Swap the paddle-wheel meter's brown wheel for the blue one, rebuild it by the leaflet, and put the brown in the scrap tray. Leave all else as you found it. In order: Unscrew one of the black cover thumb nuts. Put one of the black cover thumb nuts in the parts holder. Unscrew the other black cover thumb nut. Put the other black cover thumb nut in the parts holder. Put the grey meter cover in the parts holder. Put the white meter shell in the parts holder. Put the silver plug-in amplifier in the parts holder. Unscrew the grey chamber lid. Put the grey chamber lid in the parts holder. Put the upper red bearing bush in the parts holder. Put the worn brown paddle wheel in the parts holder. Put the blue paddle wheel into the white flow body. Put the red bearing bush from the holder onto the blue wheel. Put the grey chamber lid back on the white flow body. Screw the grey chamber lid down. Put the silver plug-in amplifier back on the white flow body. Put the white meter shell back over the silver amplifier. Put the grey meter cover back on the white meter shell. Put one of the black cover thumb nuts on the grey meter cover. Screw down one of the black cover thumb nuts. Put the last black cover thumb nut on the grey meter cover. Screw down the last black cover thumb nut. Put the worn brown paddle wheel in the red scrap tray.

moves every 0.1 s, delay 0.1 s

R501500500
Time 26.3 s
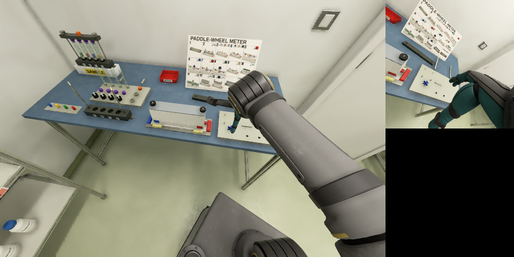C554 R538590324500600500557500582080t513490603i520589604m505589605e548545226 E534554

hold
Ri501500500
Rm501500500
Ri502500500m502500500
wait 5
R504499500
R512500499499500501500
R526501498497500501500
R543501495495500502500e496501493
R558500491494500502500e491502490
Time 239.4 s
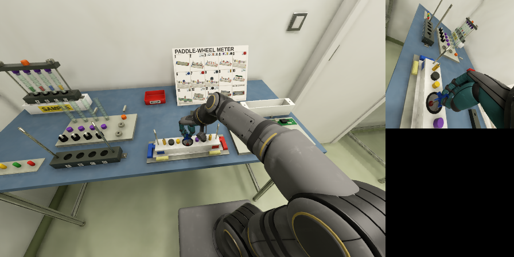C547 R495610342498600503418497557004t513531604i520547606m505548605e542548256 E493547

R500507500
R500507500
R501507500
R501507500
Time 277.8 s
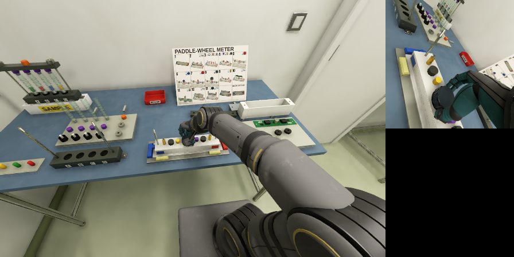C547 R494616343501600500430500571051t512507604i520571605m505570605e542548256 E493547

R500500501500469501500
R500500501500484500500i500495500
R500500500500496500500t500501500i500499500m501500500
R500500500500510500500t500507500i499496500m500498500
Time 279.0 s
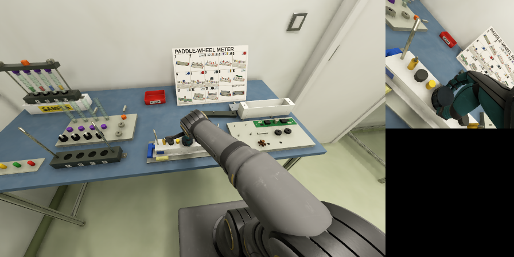C547 R495616343500600499507501600040t511512604i520565605m505564605e531549250 E493547

R500500502501563500500
R500500502501554500500t503516498i499493499m500494499
R500499502500539500500t501506500i500498500m500498500
R500499502500524500500t501500500i500501500m500501500
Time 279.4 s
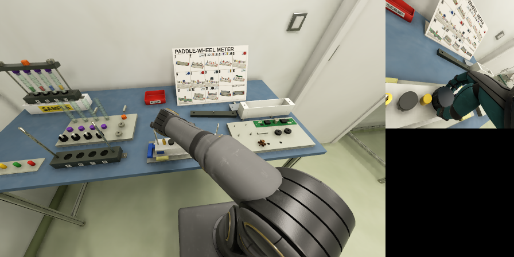C547 R495616343500600500566500575041t509511605i520565605m505564605e528547263 E493547

R500500502500510500500t502499500i500502500m500502500
R500500502500498500500t502499500i500503500m500502500
R501501501499482500500t502499500i500503500m500503500
R501501500499466500500t502497500i500505500m500504500
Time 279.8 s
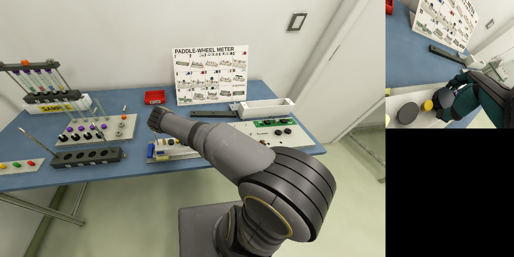C547 R494616343500600500568500573046t510508604i520568606m505567605e528547265 E493547

R501500500499450500500
R501499500500439500500i500502500
R501498501500435500500t501500500
R501498501501435501500t501501500
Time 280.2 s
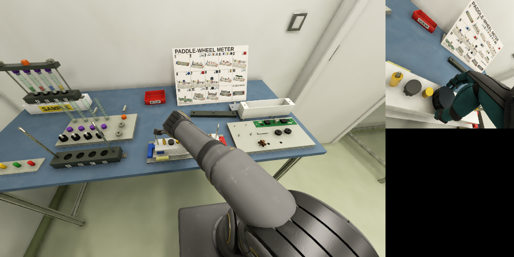C547 R494616343501600499511501599051t511506604i520571606m505570605e530549250 E493547

R501499501500437501500
R501500502500439501500t501501500
R501500502500442500500
R500501502500445501500
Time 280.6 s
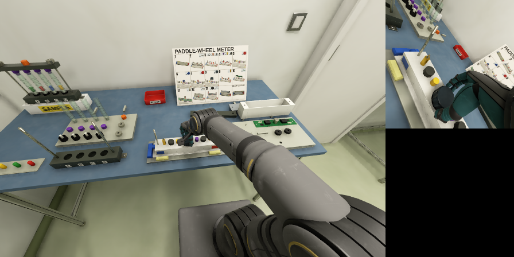C547 R494616343501600500442501582050t512507604i520571606m505570605e541548254 E493547

R500500501500455501500t500505500i500495500m500495500
R500500501500468501500
Rt500505500m500495500
R500500500500496500500t500501500i500499500m501500500
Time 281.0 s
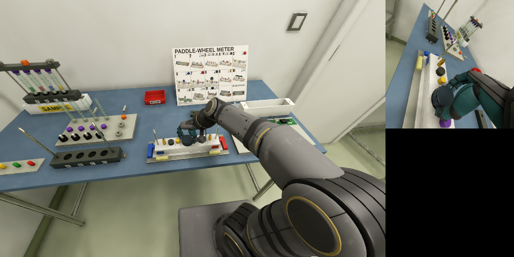C547 R494616343500600500413500550044t513510605i520568606m505566605e541547261 E493547

R500500500500510500500t500508499i499496499m500497499
R501500500500526500500t500515498i499493499m500494498
R501500500500541500500t501520497i499491499m499491498
R501500500500552500500i499491499
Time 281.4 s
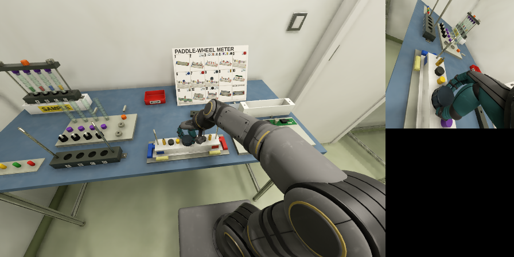C547 R494616343500600500427500569042t512512604i520567605m505566605e542548257 E493547

R500499501500557500500t502520497i499489499m500490498
R500499501500561500500
R500500501500563500500
R500500501500565500500t503520496
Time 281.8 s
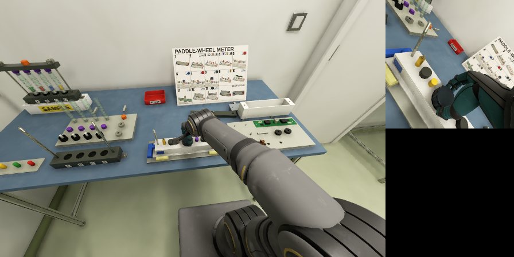C547 R495616343500600499488501599041t511512605i521566605m505565605e534549250 E493547

R500500501501566499500
R500500502501563499500
R500499502501555499500t505521496
R500499502501540500500
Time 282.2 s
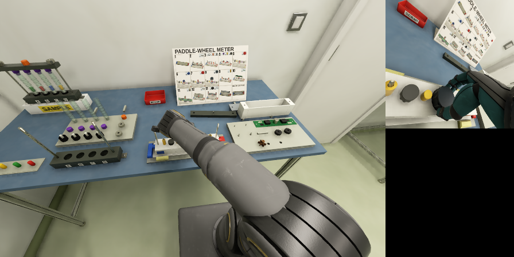C547 R495616343500600500557500582041t510511604i520565605m505564605e527548260 E493547

R500499502500524500500
R500499502500512500500t507521496
hold
hold
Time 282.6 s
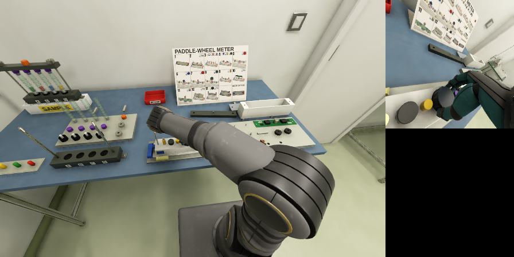C547 R495616343500600501574499567041t510511604i520565606m505564605e529547268 E493547

hold
R500500501
Rt508521496
hold
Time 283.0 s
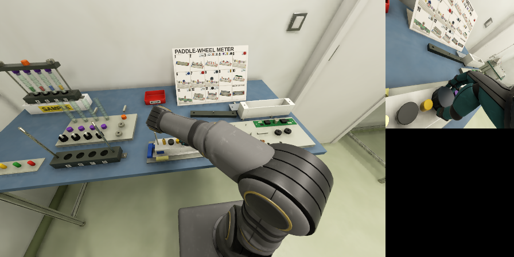C547 R495616343500600501574499567041t510511604i520565606m505564605e529547268 E493547

hold
Rt506518497i499492498m500493498
R500500503499499501500t502508499i499497499m500497499
R500500503499497501500t499500500i500501500m500501500
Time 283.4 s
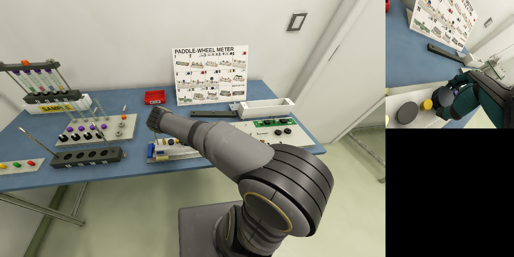C547 R495616343500600500574500568042t511511604i520566605m505565605e529547268 E493547

R500500503499493500500t500499500
R500500502500481500500t501499500i500502500m500502500
R500500501499466500500t501499500i500503500m500502500
R501500500500450500500t501497500i500504500m500504500
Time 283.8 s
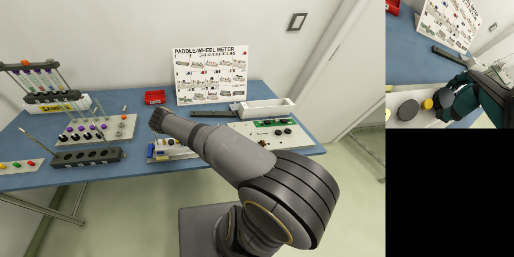C547 R494616343500600500560500580046t511508604i520567605m505566605e527548261 E493547

R501499500500440500500t500497500
R501498501500435501500t500498500i500503500m500503500
R501498501500435501500t501500500i500501500
R501499501500437501500t501502500
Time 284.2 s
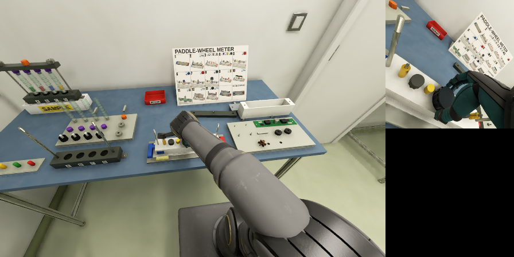C547 R494616343500600499492501600052t511506604i520571605m505570605e532549250 E493547

R501500501501438501500
R501500501500441501500
R501501502500445501500t501501500
R500500502500455501500t501505500i500495500m501495500
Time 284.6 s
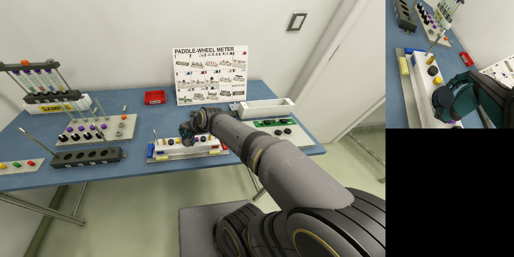C547 R494616343500600500430500571050t512508604i520571605m505570605e542548256 E493547

R500500501500469501500
R500499500500484500500t500505500i500495500
R500500500500496500500t500501500i499500500m499500500
R500500500500510500500t500507500i499497500m500497500
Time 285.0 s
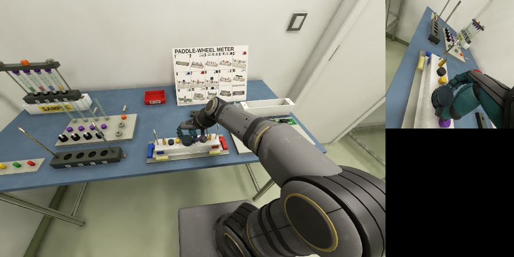C547 R494616343500600500413500550043t513511604i520567605m506566605e541547261 E493547

R501500500500526500500t501514498i499493499m500494499
R501500500500541500500t501520497i500490499m500492498
R500500501500552500500
R500500501500557500500t502520496i499488498m499490497
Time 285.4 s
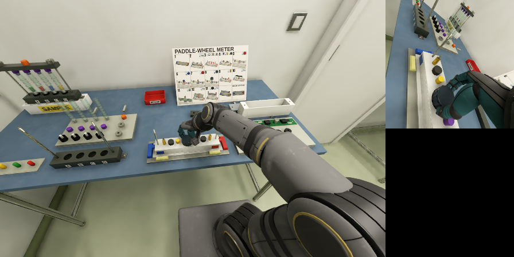C547 R495616343500600500439500579040t511513604i520566605m505565605e541548255 E493547

R500500501500561500500t503519496
R500500501500563500500t504520496i499489498m500490498
R500500501500566499500m500491498
R500500502501566499500
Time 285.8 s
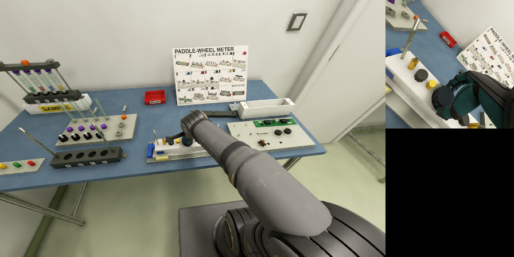C547 R495616343500600499507501600040t511512604i520565605m505564605e531549250 E493547

R499500502501562499500
R499499502501554500500t503516498i499493499m500494499
R500499502501539500500t502506500i500498500m500498500
R500499503501524500500t501500500i500501500m500501500
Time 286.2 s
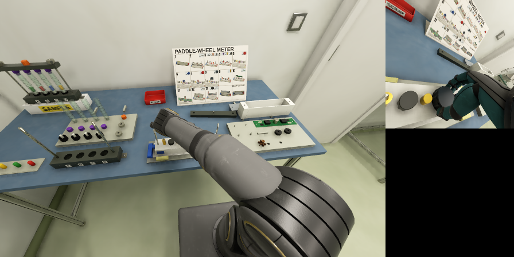C547 R494616343500600500566500575041t510511604i520565605m505564605e528547264 E493547

Rt502499500i500502500m500501500
R500500502500498500500t502499500i500503500m500502500
R500501501499482500500t502499500i500503500m500503500
R501501500499466500500t502498500i500504500m500504500
